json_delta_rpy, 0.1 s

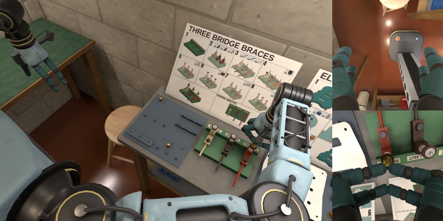R 533 -448 946, 0 0 -100, 20 98 0, 1, tips 19 -9 109, 19 9 109, -19 6 108, -19 -6 108. L 318 250 1047, 0 0 -100, 0 -100 0, 112, tips 19 66 131, 19 -66 131, -19 -66 131, -19 66 131. Base. Camera 93 -344 1553, 51 29 -81, 52 -86 2

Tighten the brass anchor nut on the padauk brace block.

{"right": {"position": {"x": -1.7, "y": -3.1, "z": 0.0}, "rotation": {"roll": 0.1, "pitch": -0.4, "yaw": -12.1}, "grip": 0.00}}
